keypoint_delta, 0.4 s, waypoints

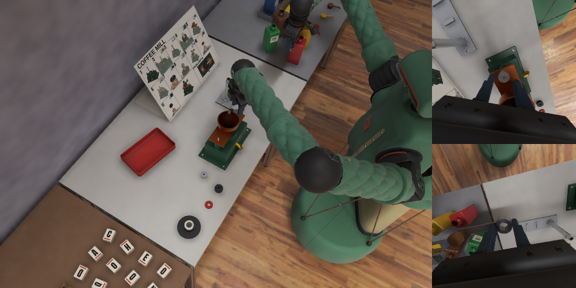R 359 1142 1160, 0 100 0, -51 0 -86, 34. L 138 1212 885, 0 100 -1, 39 0 -92, 41. Camera 1384, 4 86 51, 100 -4 0

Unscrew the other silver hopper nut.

R500500500483499471517499529 L497531498492500502508500498
